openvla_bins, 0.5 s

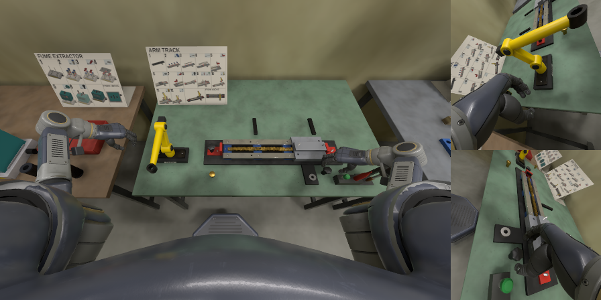R 476 76 712, 0 47 88, -88 -42 23, 56, tips 15 11 124, 24 83 125, 6 82 126, -10 40 66, -21 39 59. L -428 -20 702, -1 47 88, -86 44 -24, 32, tips 15 -23 125, 23 -70 125, 6 -70 126, -10 -40 66, -21 -39 59. Base. Head 0 62. Camera 745, 0 -47 -88

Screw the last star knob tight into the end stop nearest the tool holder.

127 140 151 128 127 126 150 128 128 128 128 128 128 128 128 128 128 128 128 128 128 128 128 128 128 128 128 128 86 128 128 128 128 128 128 128 128 128 128 128 128 128 128 128 128 128 128 128 128
